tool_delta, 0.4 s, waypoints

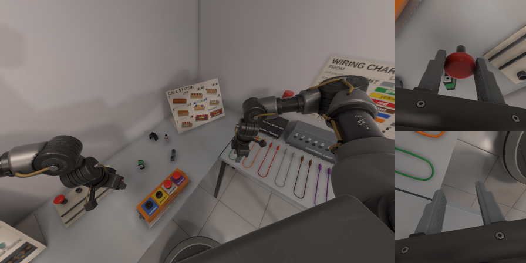R 207 586 400, 0 100 0, -5 0 -100, 40. L -339 573 242, 2 98 21, -99 -1 13, 38. Base. Camera 1457, 0 71 70, 100 0 0

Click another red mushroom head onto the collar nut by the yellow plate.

R500500499 L496359498513500556490 B500500500
